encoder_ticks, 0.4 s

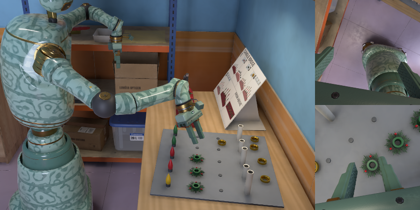R joints 75 52 -60 75 75 -98 -82, 639 -485 109, 33 -37 -87, -75 -67 0, 38. L joints 113 64 -101 130 125 -103 98, 399 261 161, 0 0 -100, 0 -100 0, 110. Torso joints 247. Base. Camera 248 -1561 849, 18 87 -47, 98 -20 1
2902,2642,1361,2905,2903,931,1112,38,3330,2780,894,3530,3471,871,3160,110,247,0,0,2048

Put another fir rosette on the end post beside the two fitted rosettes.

2889,2638,1357,2891,2879,960,1106,38,3330,2781,893,3531,3469,870,3161,110,247,0,0,2048
